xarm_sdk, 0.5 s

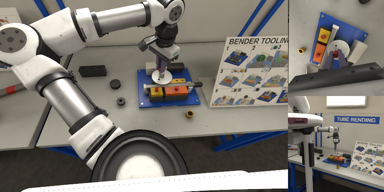R 625 -103 145, 0 0 -100, 82 57 0, 15. Base. Head -4 56. Camera 241 -5 512, 56 -4 -83, -7 -100 0
arm.set_servo_cartesian([625.0, -103.3, 145.2, -179.8, 0.1, 125.0])
arm.set_gripper_position(114)
base.move(0.0, 0.0, 0.0)
head.move(-4.0, 56.1)

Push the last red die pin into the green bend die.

arm.set_servo_cartesian([625.2, -102.9, 124.0, -180.1, -0.3, 125.1])
arm.set_gripper_position(0)
base.move(-0.1, 0.0, 0.0)
